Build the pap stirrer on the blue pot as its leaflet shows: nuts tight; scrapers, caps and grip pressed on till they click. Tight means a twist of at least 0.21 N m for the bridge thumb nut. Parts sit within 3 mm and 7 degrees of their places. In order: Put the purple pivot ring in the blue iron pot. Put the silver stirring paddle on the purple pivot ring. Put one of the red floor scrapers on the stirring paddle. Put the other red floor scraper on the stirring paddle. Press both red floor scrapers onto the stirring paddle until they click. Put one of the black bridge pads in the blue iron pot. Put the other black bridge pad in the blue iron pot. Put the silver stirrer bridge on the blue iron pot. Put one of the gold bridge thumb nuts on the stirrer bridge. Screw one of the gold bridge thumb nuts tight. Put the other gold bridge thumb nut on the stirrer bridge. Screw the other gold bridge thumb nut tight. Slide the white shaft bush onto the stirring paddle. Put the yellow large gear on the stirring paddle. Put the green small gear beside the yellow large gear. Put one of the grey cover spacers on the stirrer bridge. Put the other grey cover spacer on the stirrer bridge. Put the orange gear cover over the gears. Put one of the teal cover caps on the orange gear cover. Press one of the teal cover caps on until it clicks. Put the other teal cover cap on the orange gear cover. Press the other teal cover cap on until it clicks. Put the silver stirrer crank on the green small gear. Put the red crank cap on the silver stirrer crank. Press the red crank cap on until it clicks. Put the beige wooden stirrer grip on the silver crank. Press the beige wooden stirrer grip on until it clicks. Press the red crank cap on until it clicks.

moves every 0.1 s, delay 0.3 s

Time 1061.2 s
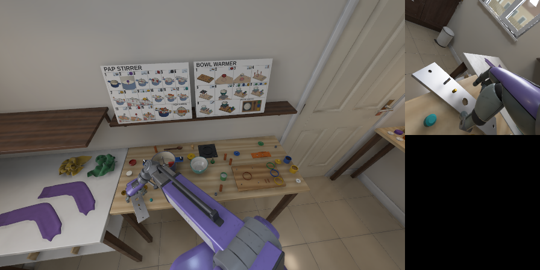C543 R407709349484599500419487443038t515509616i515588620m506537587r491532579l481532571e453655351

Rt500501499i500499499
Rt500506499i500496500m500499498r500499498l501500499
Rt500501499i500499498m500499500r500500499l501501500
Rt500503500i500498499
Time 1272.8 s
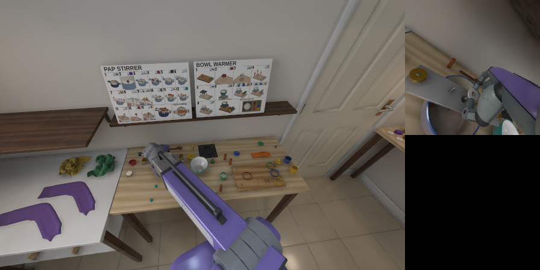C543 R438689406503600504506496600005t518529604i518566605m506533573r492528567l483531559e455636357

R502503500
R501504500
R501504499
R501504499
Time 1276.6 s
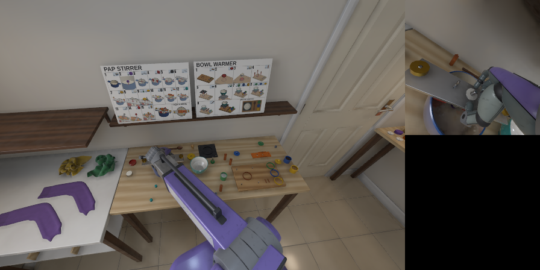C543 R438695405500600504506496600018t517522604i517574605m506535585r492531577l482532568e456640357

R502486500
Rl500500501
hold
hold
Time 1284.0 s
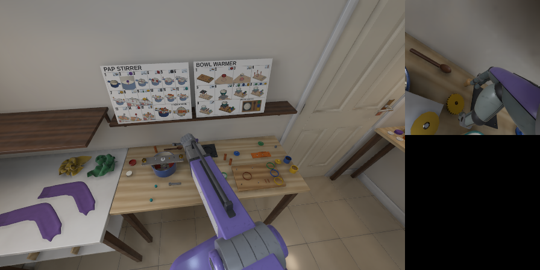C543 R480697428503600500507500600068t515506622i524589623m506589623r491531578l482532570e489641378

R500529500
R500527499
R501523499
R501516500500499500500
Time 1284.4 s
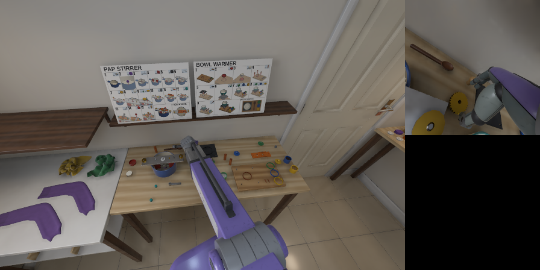C543 R480703429503600500507500600068t515506622i524589623m506589623r491531578l482532570e489647378

R501511500
R501505500500500500500
hold
hold
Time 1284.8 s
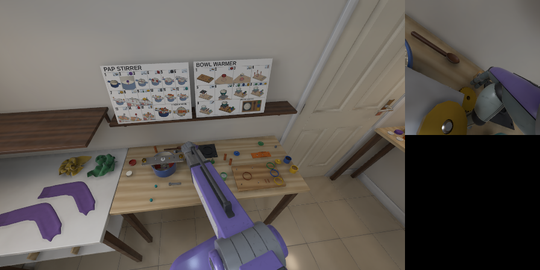C543 R480714429503600500507500600068t515506622i524589623m506589623r491531578l482532570e489655378

R500500499t499503500i500496501m500498500
R499501499t500504500i500497501m500499500
Rt500512499i500493500m500495499r500499497l501500498
Rt501521498i499490500m500491499r500499496l501499496
Rt503530495i499486500m500486498r500499496l502499496
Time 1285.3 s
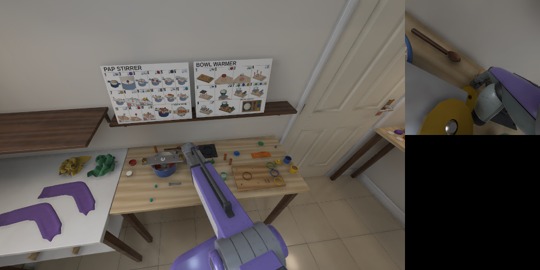C543 R480715429504600500507500600067t515506622i524589623m506589623r491531578l482532570e489656379

Rt502522496i499490500r500499496l502499496
Rt500491501i500506500m500504501r500501503l500501502
Rt500492501i500505500m500500501l499501505
Rt500498500i500501500m500496500r500501502l499501504
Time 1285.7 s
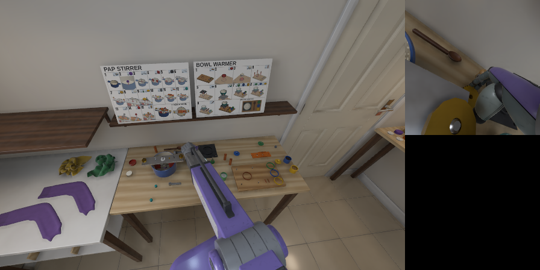C543 R480715428504600499506500600049t515517621i523581623m506582622r492530575l482531567e488657379

Rt501505499i500496500m500493499r500499496l501500498
hold
Rt501507500i500496500m500494499r500499496l502500496
Rt500507499m500494499r500499496l501500496
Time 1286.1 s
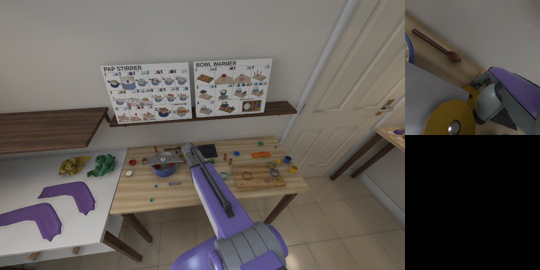C543 R480715429504600500506500600053t515516622i523585623m506582623r492531578l482532569e488657379

R501499500r500499496
R501497500m500493499r500499496l501499496
R501493500t500507499r500499496l501500496
R500486499
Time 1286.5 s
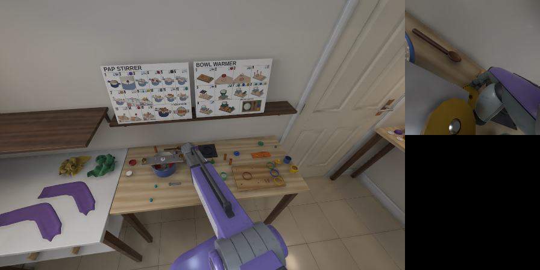C543 R480715429504600500506500600050t515516622i524581623m506581623r492530573l483532564e488657379

R500481499t500508499i500497499r500499496l500500497
R501479499r500500496
R502480500
R501488500t501510499i500496500m500492499r500500497
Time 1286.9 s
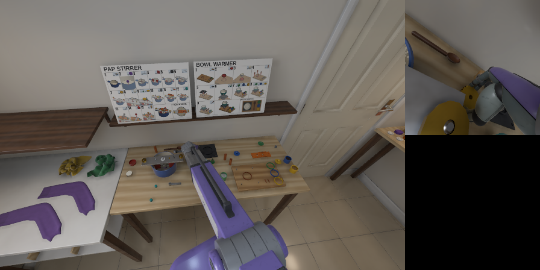C543 R480712428503600500507500600050t515516621i524581624m506580623r492529569l484531559e488654378

hold
hold
hold
R501486499
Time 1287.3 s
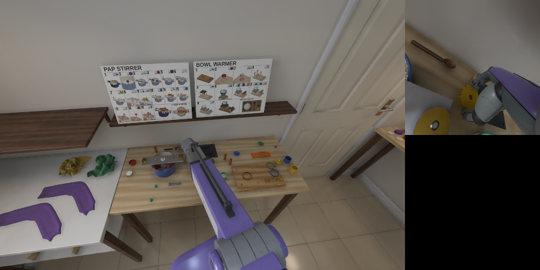C543 R480705428504600500507500600049t515516622i524580623m506580623r492529565l483531557e489648378

R500473498500499500500
R492462494500496500500
R482458489500491500500
R470464483500486499500
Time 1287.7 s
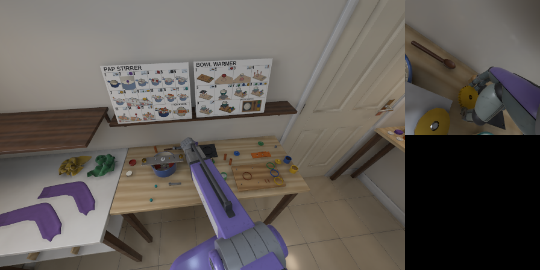C543 R480703428504600500507500600049t516516622i524580623m506580623r492528565l483531557e489647378

R461474479500482499500t500511498i499497500r499501498l501500500
R458482477500480500500
R458486477500480500500
R457492476500480500500
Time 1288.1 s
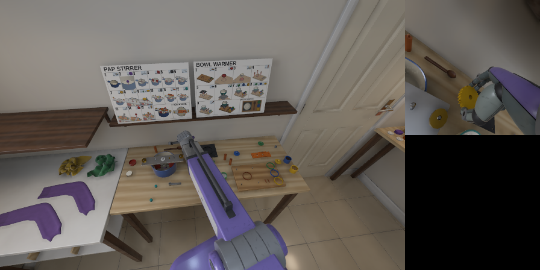C543 R473688424504600501494500600049t516516622i524580623m506580623r492528565l483531557e485634374

R457495477500480500500
R458497477500480500500
R461499479500482501500
R470505484500486501500
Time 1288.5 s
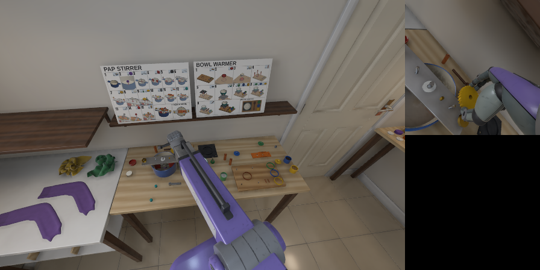C543 R455682415506600502466500594049t516516622i523580623m506580623r492529564l483531556e477629367

R482509490500491501500
R493507495
hold
hold
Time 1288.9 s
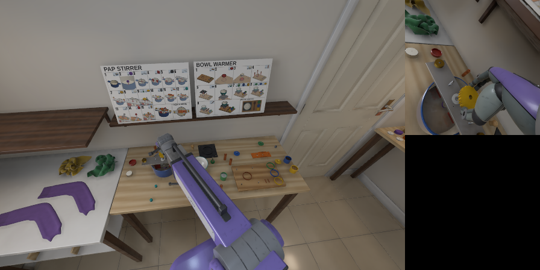C543 R439682407505600504444499583049t516516622i523580623m506580623r492529564l483531556e468629363

Rt499511498
hold
R501500499501499499500
R502502499503499498500
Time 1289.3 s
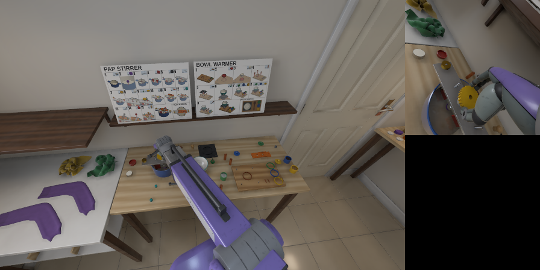C543 R437684405505600504441499581049t516516622i523580623m506580623r492529564l483531556e468631362

R502503499502500498500
R501504499
R501504500
R501504500
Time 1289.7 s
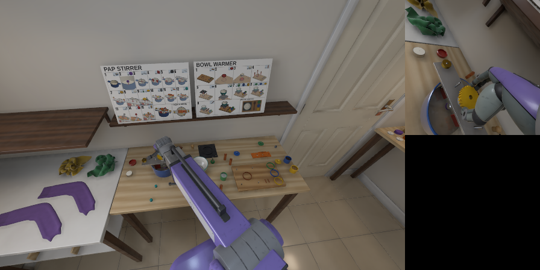C543 R437685405506600507441498580049t515516622i523580623m506580623r492529564l483531556e467631361

R501504500
R501504500
hold
hold
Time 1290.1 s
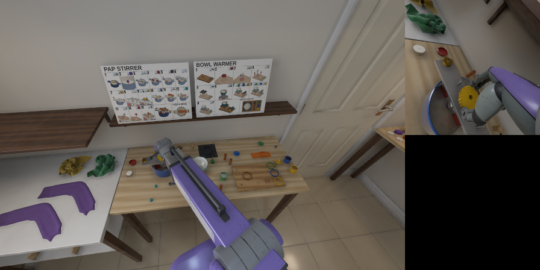C543 R437687405507600506441499581049t515516622i523580623m506580623r492529564l483531556e467633361

hold
R501506499502500499500
R501511499504500498500
R500509499
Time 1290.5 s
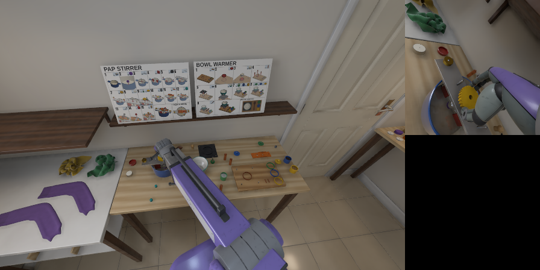C543 R437688405507600506441499581049t515516622i523580623m506580623r492529564l483531556e467634361

hold
hold
hold
Rt500505499i500498500m500496499r500500499l500500501
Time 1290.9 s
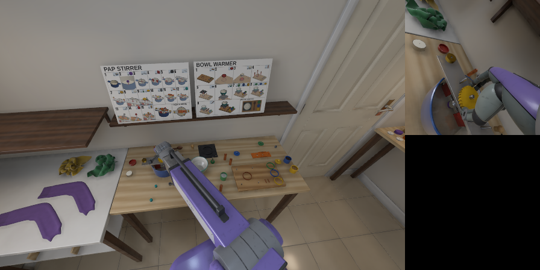C543 R437691405509599510441497581049t515516622i523580623m506580623r492529564l483531556e466637360

Rt499500500i500499500m500499500r500500501l501500500
Rt500499500i500501500m500501500r499500500l501500500
Rr500500499l501500500
Rt500499500i500502500m500501500r500500499
Ri500502500m500501500
Rt500495500i500505500m500506500r500500501l500500501
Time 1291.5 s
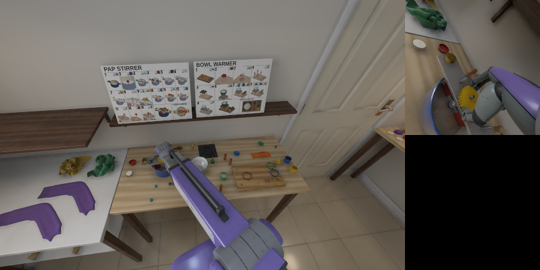C543 R437691405509599510441497581051t514515622i524580623m506581623r492529565l483531556e466637360

Rt501494500i500505500r500500503l499500505
Rr499502509l500499507
Rl500501507
R501495500r500501506l500501504
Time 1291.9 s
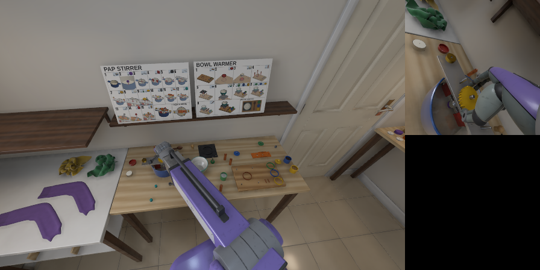C543 R437691405509599510441497581055t514513622i524583623m506583623r492529565l483531556e466637360

R502487500r500501504l500500503
R502481499r500501504l500501506
R501481499l500501506
R501486499
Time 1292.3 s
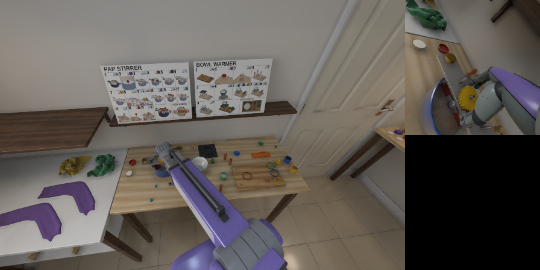C543 R437691405509599510441497581064t515508622i524587623m506587623r491530574l483531564e466637360

hold
hold
R501499500
hold
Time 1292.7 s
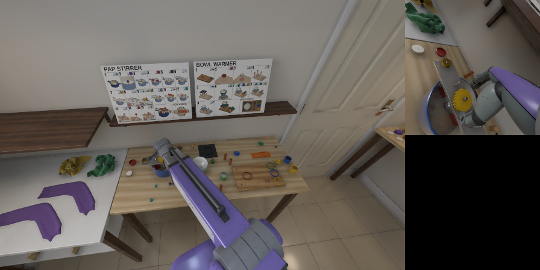C543 R437684405509599510441497581064t515508622i524587623m506588623r491531578l482532569e466631360

Ri500501500m500499500
Rt500496501i498505499m499488497
Rt500490501i495511498m498468488
Rt500485500i494514496m499457473
Rt500486499i494511496m501466471
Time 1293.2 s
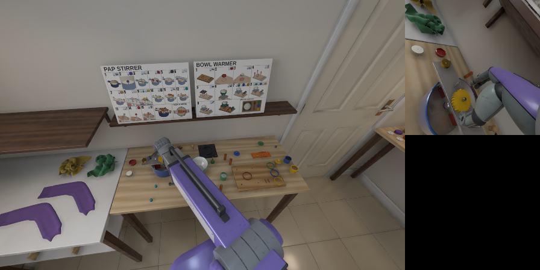C543 R437683405509599510441497581065t515508622i524588623m506587623r491531578l482532570e466631360

Rm501482481
Rm501494492
Rt500499500m500495493
hold
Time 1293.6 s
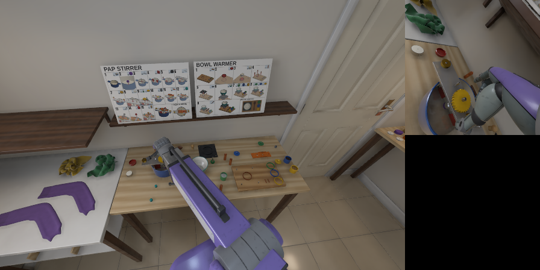C543 R437683405509599510441497581065t515492622i517602619m506542596r491531578l482532570e466631360

R506499502t500505500i500497501
R515497505t500508500i500494502
R527495510499500501500t500511500i500491502
R539495513498500501500t500511500i499490502
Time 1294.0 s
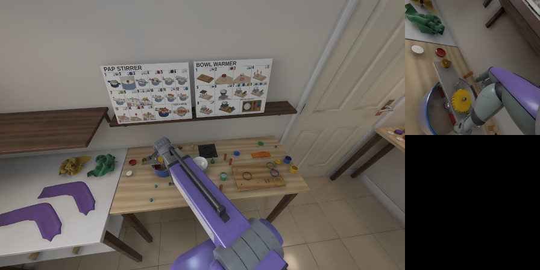C543 R437683405509599510441497581065t515490622i516603619m506536588r491531578l482532570e466631360

R547497515498500502500t500511500i499491502
R551501515498500502500t500511500i500495501
R551505514t500510500i500495501
R552507513498500501500t500507500i500493501
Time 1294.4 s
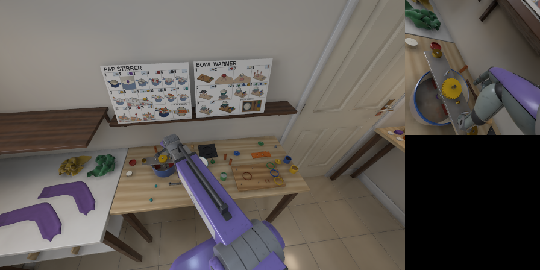C543 R450682410507599508441498581047t515503622i515592621m506536587r491531578l482532570e475629363

R552509511498500501500t500505500i500490501
R551510509499500501500t500504500i500489500
R552511506499500501500t500504500i500490500
R552511504498500501500t500505500i500492500
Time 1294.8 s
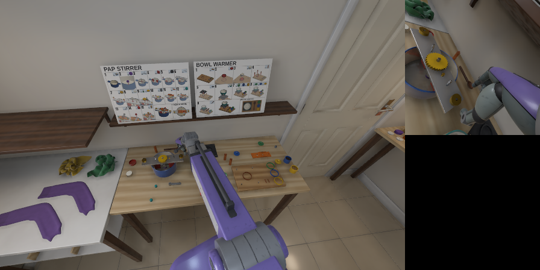C543 R471684415505600505441499580032t515514622i515585623m506536587r491531578l482532570e494631368

R551512501498500501500t500506500
R551513499498500501500t500506500i500495500
R550513498t500496500i500496500
R548512497498501501500t501506498i501488498m501500498r500499498l500500499
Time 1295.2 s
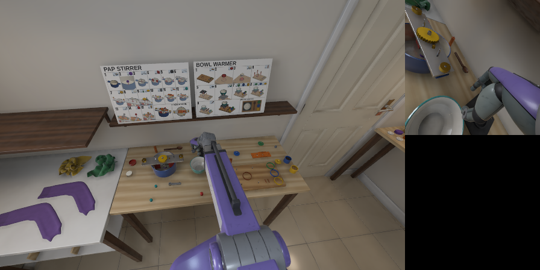C543 R492689418502600503440499580021t515519622i515573623m506536587r491531578l482532570e512635371

R541509497t500501500i499500500m500501500r500500499l500501501
R531507497499500500500t500505500
R519505498t500503500i500499500m500500501l500500501
Rt500502500i500502500l500500501
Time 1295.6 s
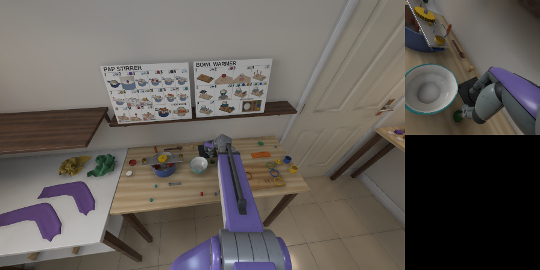C543 R513695417500600501441499581013t515523621i516564622m506536586r491531578l482532569e529639372

hold
hold
hold
hold
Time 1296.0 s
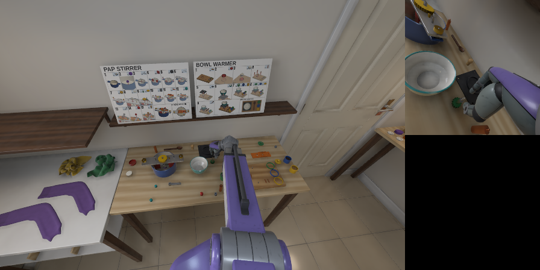C543 R519697416500600500441500580011t515526622i515567623m506536587r491532578l482532570e537641372

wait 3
R500500499500497500500
R500500499500494500500
R500500500500492501500
R500500500500490501500
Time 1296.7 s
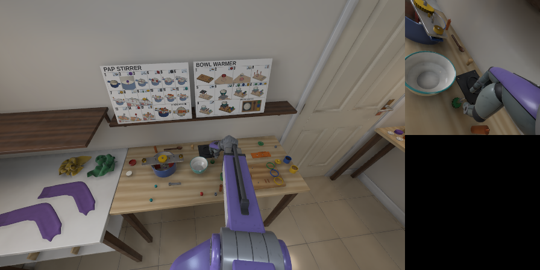C543 R519697416501600500440500580012t515526622i515569623m506536587r491532578l482532570e536641372

R500500500500491500500
R501500500500494500500
R500500499500497500500
hold
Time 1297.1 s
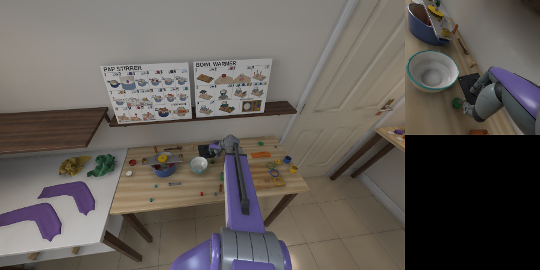C543 R519697416500600500431500572012t515526622i515569623m506536587r491532578l482532570e538641374

R500499499
hold
R500501500
R500510500
R500520501
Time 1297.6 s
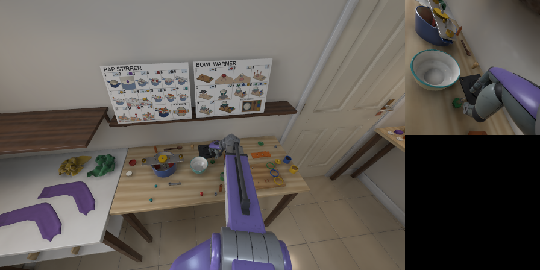C543 R519697416500600501428500569012t515526622i515569623m506536587r491532578l482532570e539641375

R500526501
R500528500499500500500
R500523500
R500515500
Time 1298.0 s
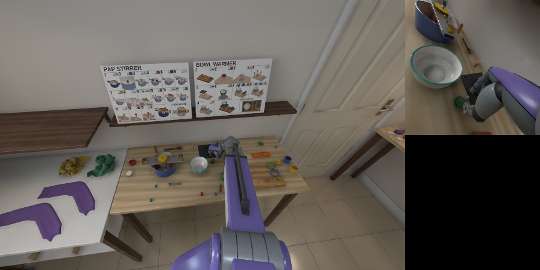C543 R519703417500600500428500569012t515526622i515569623m506536587r491532578l482532570e539645376

R500507499
hold
hold
Rt500501500
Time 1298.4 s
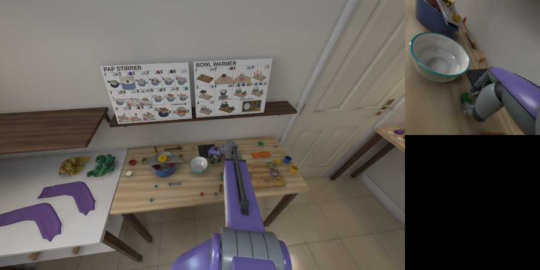C543 R519711417500600499428500569012t515526622i515569623m506536587r491532578l482532570e539653377

Rt499504500i500496500
hold
Rt499504501i500496500
Rt500504500i500496499
Rt501504500i501495499
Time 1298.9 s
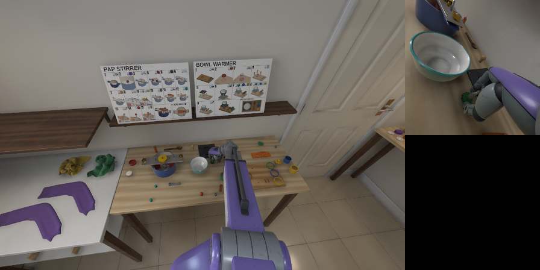C543 R519712417500600500428500569009t515528622i515568623m506536587r491532578l482532570e539653377

Rt500505500i500498500
Rt500504500i500502501
Rt500504500
Rt500504500i500498500
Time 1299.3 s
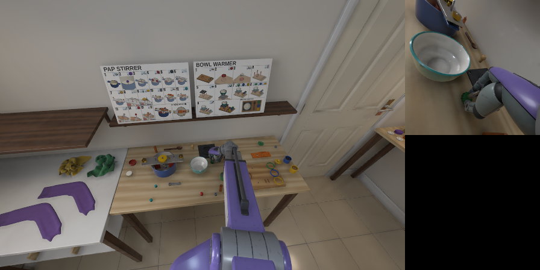C543 R519711417500600500428500569002t515533622i516562622m506536587r491532578l482532570e539653377

Rt500504500i500496499
Rt500505500i501495499
Rt500502499i500499500
Rt501506497i501495499m500499498r500499498l501500499
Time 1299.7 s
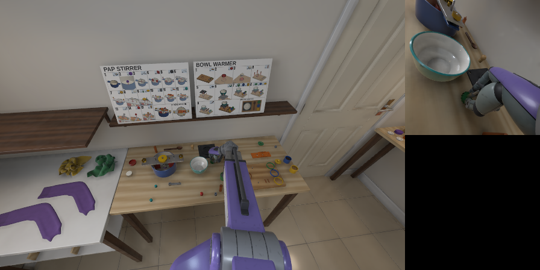C543 R519711417500600500428500569000t515537622i516563622m506536587r491532578l482532570e539653377

R500499500t501507496i501493498m500498496r500499496l501499496
R500496500m500498496l502499496
R501493500i501494499m500498496r500499496l501499496
R501486500m500498496r500499496l501499496
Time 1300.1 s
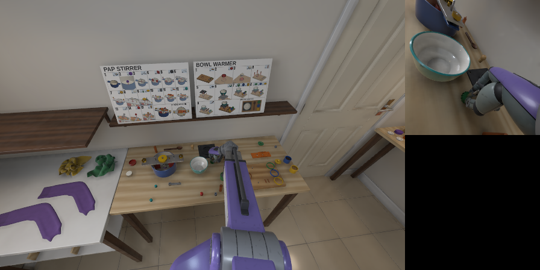C543 R519711417500600500428500569000t515538622i516562622m506536586r491531577l482532569e539653377

R500481500m500498496r500499496l501499496
R500479499t500506498m500499496r500499496l501500497
R500481499t500507498m501499496r500499496l501500497
R500488499m501499496r500499496
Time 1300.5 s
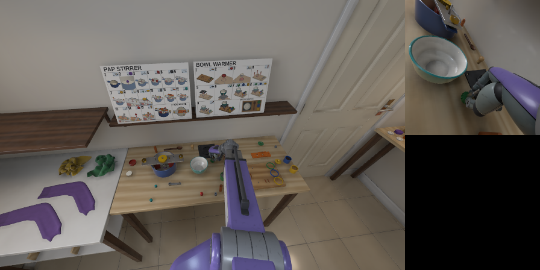C543 R519707417500600500428500569000t515538621i516561622m506534582r492530573l483531564e539651377

Rt501508498m500499496r500499496
hold
Rm500500497r500500497l500501500
R501498500
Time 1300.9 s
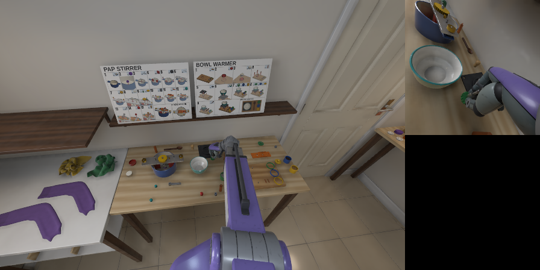C543 R519701417500600500428500569000t515538622i516561622m507532577r492529569l484530560e539645376

R500489500
R497478500m500500498r500501498
R485473501500504500500
R470473502500508500500
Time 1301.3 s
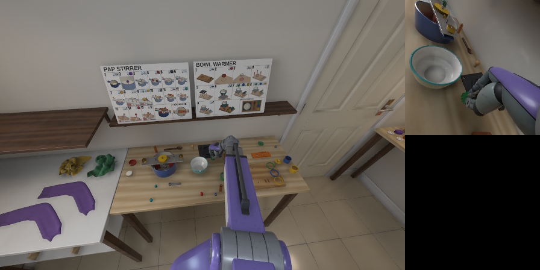C543 R519701417500600499428500569000t515538622i516561622m507532574r492529567l483531559e539645376

R457478503500511500500
R451485503500513500500
R448487502500514500500
R448487499501514500500
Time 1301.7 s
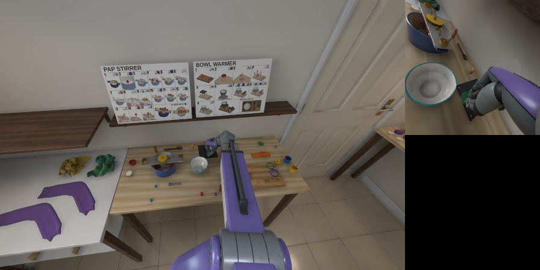C543 R510690418500600499433501575000t515538622i516561622m507532573r492529566l483531559e533636375

R447486496501514500500
R448486494500514500500
R449486491500514500500
R448487488500515500500
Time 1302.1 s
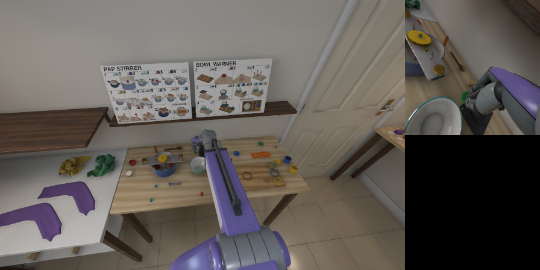C543 R488685418501600499450501586000t515538622i516561622m507532573r492529566l483531559e512631372

R450489484500515501500t502508497r500500498
R451492482500515501500
R455498482500514501500
R462504484500512500500
